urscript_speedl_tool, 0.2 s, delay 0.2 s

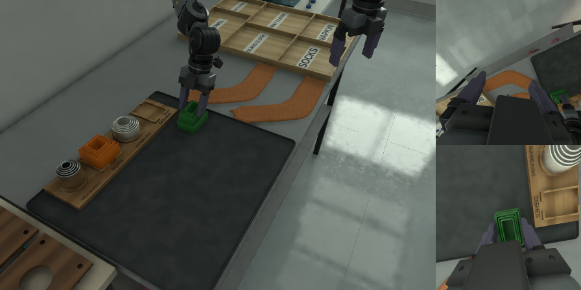R -76 671 827, -20 95 -23, -88 -7 48, 52. L 344 473 797, 0 100 0, -92 0 -39, 94. Base. Camera 744, 0 71 71, 100 0 0

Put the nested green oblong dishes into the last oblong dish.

speedl(in_tool([-0.010, 0.008, 0.017, 0.10, 0.09, 0.04]), a=5) # right
rq_move(134) # right
speedl(in_tool([0.000, 0.000, 0.000, 0.00, 0.00, 0.00]), a=5) # left
rq_move(0) # left
set_base([0.000, 0.000, 0.00])
